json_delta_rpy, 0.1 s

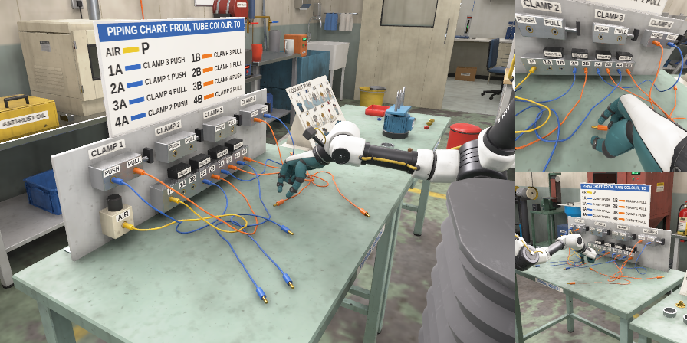R 504 -413 56, 30 37 -88, 77 -64 0, 13, tips 15 27 124, 15 67 125, 7 43 74, -10 40 66, -22 39 59. Base. Camera 268 563 528, 29 -88 -38, -95 -31 1

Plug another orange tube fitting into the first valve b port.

{"arm": {"position": {"x": 2.1, "y": -4.7, "z": -2.3}, "rotation": {"roll": 0.1, "pitch": -0.2, "yaw": 3.5}, "grip": 0.13}}
